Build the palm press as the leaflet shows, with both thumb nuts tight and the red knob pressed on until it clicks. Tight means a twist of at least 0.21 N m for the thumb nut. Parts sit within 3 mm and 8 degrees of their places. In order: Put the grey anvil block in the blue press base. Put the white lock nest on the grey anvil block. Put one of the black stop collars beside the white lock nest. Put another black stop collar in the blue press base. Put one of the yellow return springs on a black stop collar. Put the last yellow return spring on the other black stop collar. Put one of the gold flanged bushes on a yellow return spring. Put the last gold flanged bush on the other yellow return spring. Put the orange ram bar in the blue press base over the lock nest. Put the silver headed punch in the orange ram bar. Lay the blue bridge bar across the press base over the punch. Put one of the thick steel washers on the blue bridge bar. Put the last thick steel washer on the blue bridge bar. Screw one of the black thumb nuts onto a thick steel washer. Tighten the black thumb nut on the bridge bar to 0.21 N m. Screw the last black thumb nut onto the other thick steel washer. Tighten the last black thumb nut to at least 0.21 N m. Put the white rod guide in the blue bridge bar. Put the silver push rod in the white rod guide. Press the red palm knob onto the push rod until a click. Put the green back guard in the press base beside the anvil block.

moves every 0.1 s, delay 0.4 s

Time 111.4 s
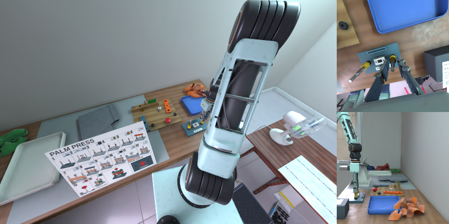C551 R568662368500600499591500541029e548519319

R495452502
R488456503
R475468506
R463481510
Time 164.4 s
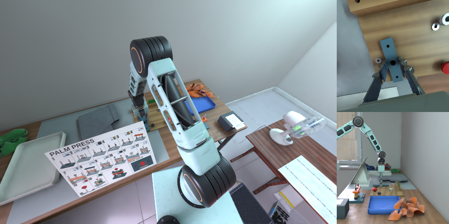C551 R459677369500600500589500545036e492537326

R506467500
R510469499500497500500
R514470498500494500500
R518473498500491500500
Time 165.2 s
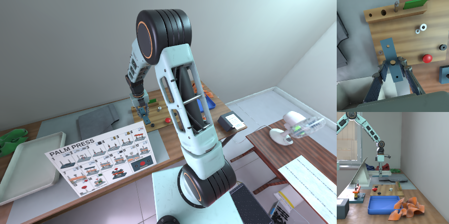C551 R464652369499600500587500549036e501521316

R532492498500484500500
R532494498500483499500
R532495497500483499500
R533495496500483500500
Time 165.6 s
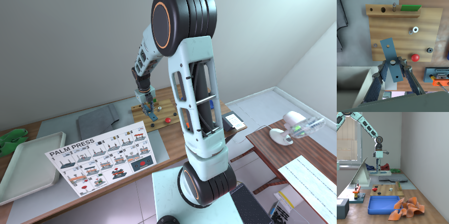C551 R473644368500600500578500562036e511515312

R533494497499482500500
R534494497499482499500
R535495496500482499500
R534495497500481500500
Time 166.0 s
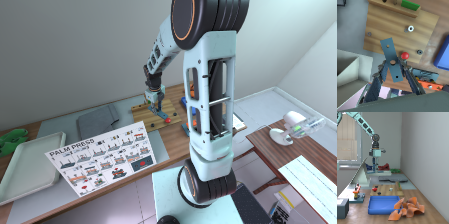C551 R488641368500600500558500582036e519511308

R533495498500481500500
R533495498500482499500
R532495498500482499500
R533495498500482500500
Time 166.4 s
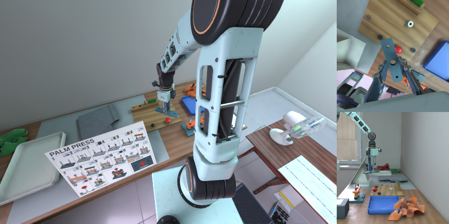C551 R503639367500600500534500594036e527508304

R534495498500483500500
R533494497500484499500
R533494498500484499500
R533494498499485499500
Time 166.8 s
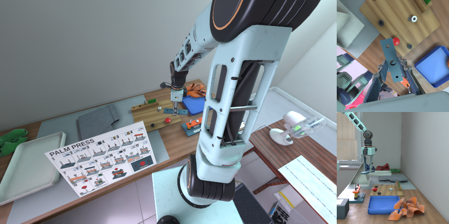C551 R516636366500600500506500600036e533507301

R533495498499487500500
R533495498500488500500
R533497497500489500500
R531503497500493499500
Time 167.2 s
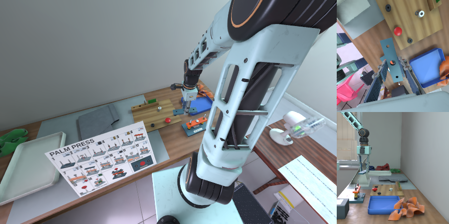C551 R529635366500600500484500599036e538506297

R526511497500497499500
R516518498
R507520500
R502517501
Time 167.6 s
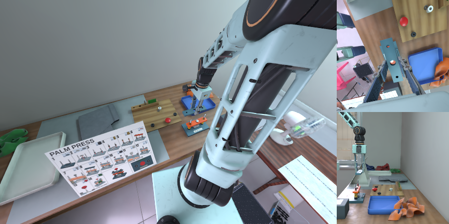C551 R544632365500600500462500593036e542505295

R499514500
R499510500
R499507500
R500504500
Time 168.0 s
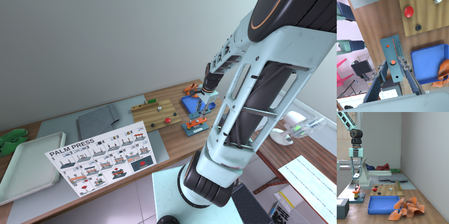C551 R552638364500600500460501592036e546507299

R500503500
hold
hold
hold
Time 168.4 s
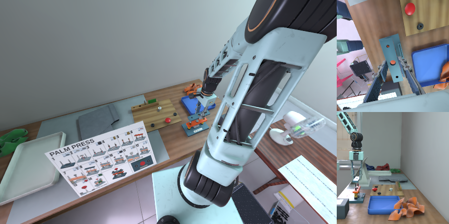C551 R552644364501600500460500592036e547509302

R500500500500499500500
R500502500
R500503500
R500503500
hold
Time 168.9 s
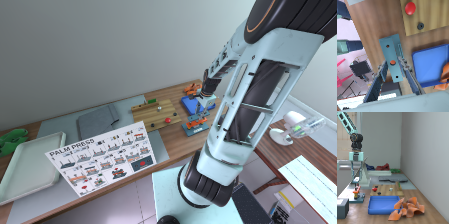C551 R552645364501600500460500592036e547509303

R500501500
R500502500
R500502500
R500501500
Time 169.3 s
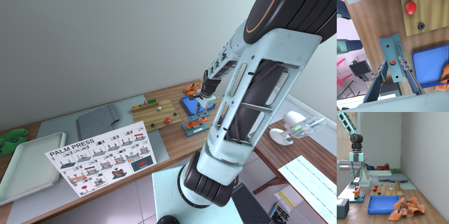C551 R552646364501600500459500591036e548510304

R500501500
R500501500
R500501500
R500502500
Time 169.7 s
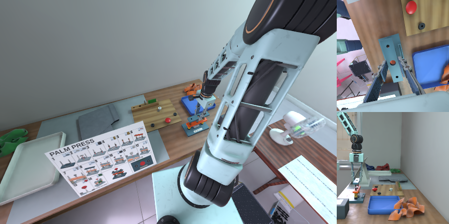C551 R552648364501600500459500591036e548510304

R500503500
R500504500
R500504500
R500504500
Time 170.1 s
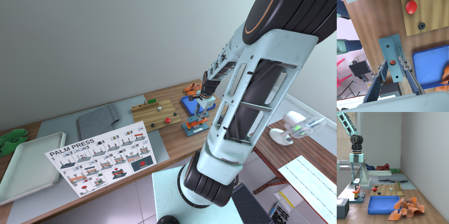C551 R552648364501600500459500591036e548511305

R500504500
R500504500
R500504500
R500503500
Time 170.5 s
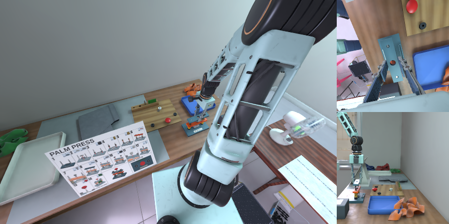C551 R552650364501600500459500591036e548511306

R500502500
hold
R500501500
hold
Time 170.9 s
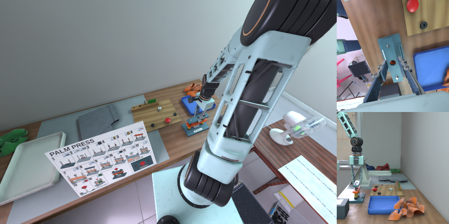C551 R552652364501600500459501591036e549512308

R500501500
R500501500
R500502500
hold
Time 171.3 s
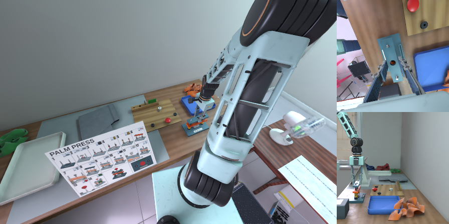C551 R552653364501600500459500591036e549513308

R500501500
R500502500
R500500500
hold
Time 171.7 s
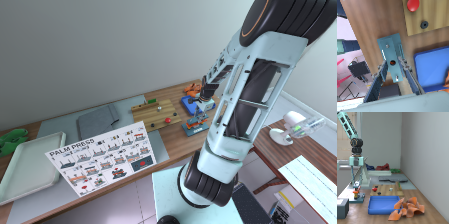C551 R552654364501600500459500591036e549513309

hold
hold
hold
hold
R500500500500500500515
R500500500500500500510
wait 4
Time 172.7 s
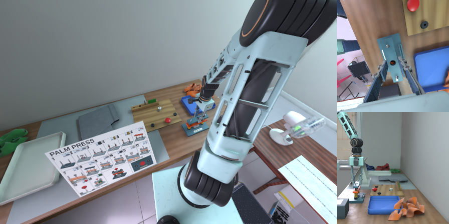C551 R552654364501600500459500591037e549513309

R500496500
R500490500
R500482499
R499474499
R493466500
R484463501
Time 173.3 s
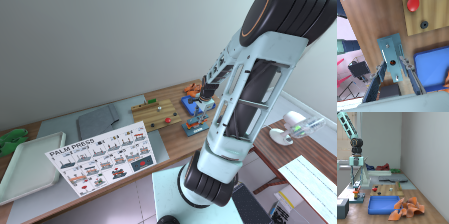C551 R552653364501600500459500591046e549513308

R471472502
R460487502
R453498502
R453503501500500501503
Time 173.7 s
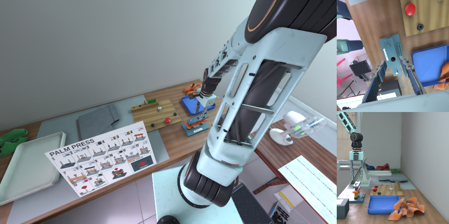C551 R551644364501600500459500591046e546508301

R452505502
R451505503500500500495
R451505504
R452506503500500501491
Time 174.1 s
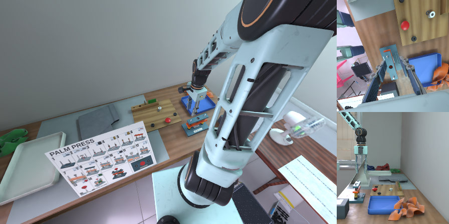C551 R535635365501600500459500591046e540506296

R454506503
R453506504
R451507504
R451507503500500500496
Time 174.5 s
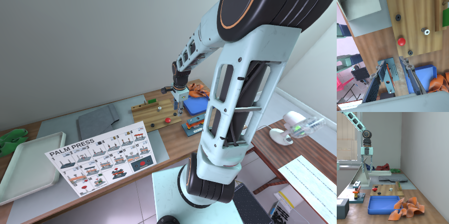C551 R516636365501600500459500591046e534507301

R451507503
R452507503
R454506503
R455505504501500501495
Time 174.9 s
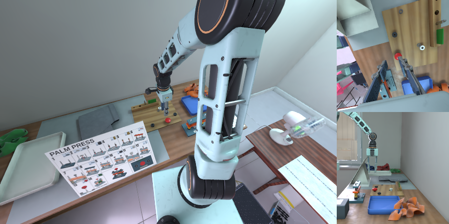C551 R496639367501600500459500591040e527510308

R453508504
R455513502
R459522501
R465529501
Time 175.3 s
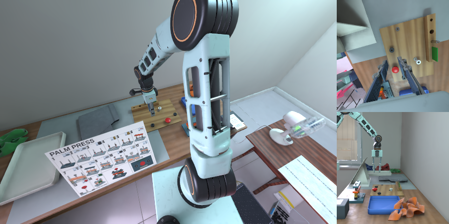C551 R475642368501600499459501591036e517516315

R475534501
R483538501
R491537501
R496531500
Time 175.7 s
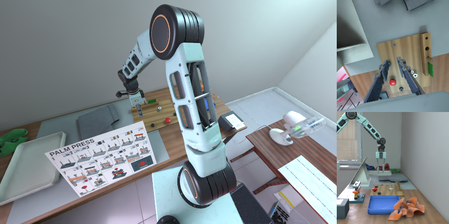C551 R453648369501600500459501591031e506524321

R500525500
R500521500
R500516500
R500512500
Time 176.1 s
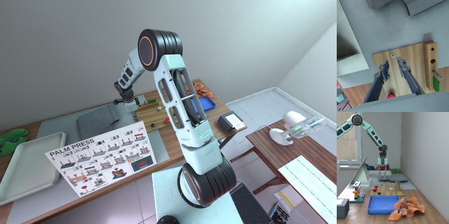C551 R444664369501600500459501591031e497534328

R500507500
R500504500
R500501500
hold
